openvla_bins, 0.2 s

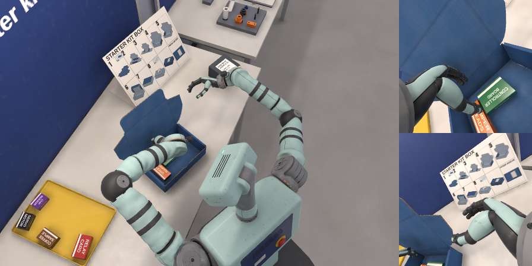R -23 -176 1453, -72 69 -9, -59 -54 61, 50, tips 13 8 105, 18 71 105, 4 71 105. L -152 67 1389, -2 50 87, 74 59 -32, 59, tips 13 -1 104, 18 -73 105, 4 -73 105. Base. Camera 2137, 0 -51 -86

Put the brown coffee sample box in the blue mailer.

128 128 128 128 128 128 159 128 128 128 128 128 128 128 128 128 108 149 110 128 127 126 187 128 128 128 128 128 128 128 128 128 128 128 128
